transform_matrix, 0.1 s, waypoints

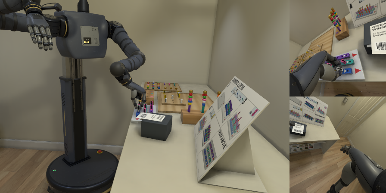R 415 -400 351, 0 0 -100, 98 -18 0, 96, tips 15 -30 113, 21 123 113, 4 124 114, -13 124 110, -29 118 91. L 553 0 66, 0 3 -100, -45 -89 -3, 2, tips 15 -37 124, 24 -55 126, 7 -54 126, -10 -43 56, -22 -42 51. Base. Camera 1311 -761 410, -66 70 -26, 72 69 4
right matrix: 0.177 0.984 0.000 0.415 0.984 -0.177 -0.003 -0.400 -0.003 0.001 -1.000 0.351; gripper: 0.096; thumb: 0.015 -0.030 0.113; index: 0.021 0.123 0.113; middle: 0.004 0.124 0.114; ring: -0.013 0.124 0.110; little: -0.029 0.118 0.091
left matrix: 0.895 -0.446 -0.002 0.553 -0.446 -0.894 0.030 0.000 -0.015 -0.026 -1.000 0.066; gripper: 0.002; thumb: 0.015 -0.037 0.124; index: 0.024 -0.055 0.126; middle: 0.007 -0.054 0.126; ring: -0.010 -0.043 0.056; little: -0.022 -0.042 0.051
base: 0.000 0.000 0.000

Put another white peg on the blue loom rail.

right matrix: 0.177 0.984 -0.002 0.415 0.984 -0.177 0.005 -0.400 0.004 -0.003 -1.000 0.352; thumb: 0.014 -0.031 0.112; middle: 0.004 0.123 0.114; ring: -0.013 0.124 0.111; little: -0.029 0.120 0.090
left matrix: 0.895 -0.446 0.018 0.551 -0.446 -0.895 0.006 0.000 0.014 -0.013 -1.000 0.061; gripper: 0.000; thumb: 0.016 -0.045 0.122; index: 0.023 -0.050 0.124; middle: 0.006 -0.051 0.124; little: -0.021 -0.041 0.052
base: 0.000 0.000 -0.001
